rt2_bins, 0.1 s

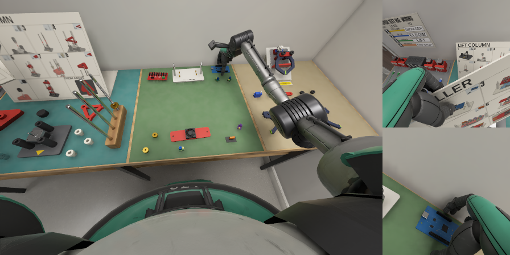R 704 -233 873, 5 0 -100, 100 -6 5, 77, tips 15 2 124, 23 91 126, 7 97 124, -10 40 66, -21 39 59. L 340 626 1324, 8 -27 -96, -79 -60 11, 0, tips 15 -36 123, 20 -48 125, 5 -49 123, -13 -48 122, -28 -49 109. Base. Head -6 56. Camera 106 -7 1312, 49 -6 -87, -10 -99 1

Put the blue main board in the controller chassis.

0 125 128 130 128 128 128 41 128 128 128 128 128 128 128 127 128 128 128 128 128 128 128 128 128 128 128 128 128 254 128 128 128 128 128 128 128 128 128 128 128 128 128 128 128 128 128 128 128 128
